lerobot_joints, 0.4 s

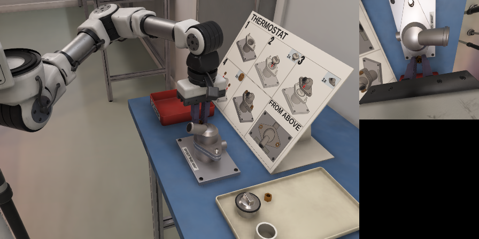R joints -40 100 76 118 74 97 16, 624 -144 82, 0 0 -100, -99 10 0, 14. Torso joints 559. Camera 231 -688 568, 42 69 -58, 86 -52 0
{"j1.pos": -40.3, "j2.pos": 100.5, "j3.pos": 76.3, "j4.pos": 118.3, "j5.pos": 74.0, "j6.pos": 96.9, "j7.pos": 15.7, "grip.pos": 13, "t1.pos": 559.4}

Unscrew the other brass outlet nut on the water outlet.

{"j1.pos": -41.7, "j2.pos": 106.5, "j3.pos": 79.7, "j4.pos": 118.4, "j5.pos": 70.4, "j6.pos": 90.8, "j7.pos": -33.1, "grip.pos": 9, "t1.pos": 559.3}
